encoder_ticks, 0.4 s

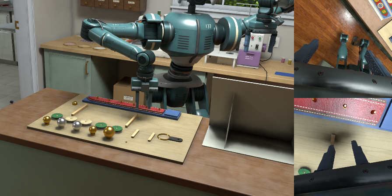R joints 104 71 -117 120 -93 76 58, 373 -308 73, 0 0 -100, 15 99 0, 40. L joints -33 133 59 113 129 -90 56, 364 204 322, 0 0 -100, 0 -100 0, 110. Torso joints 380. Base. Camera 1588 -613 581, -90 24 -35, 23 97 6
3233,2851,716,3419,995,2911,2704,40,1675,3566,2716,3334,3513,1027,2681,110,380,0,0,2048

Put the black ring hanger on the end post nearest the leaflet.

3203,2713,738,3273,1038,2881,3074,40,1675,3566,2716,3334,3512,1028,2681,110,380,0,0,2048
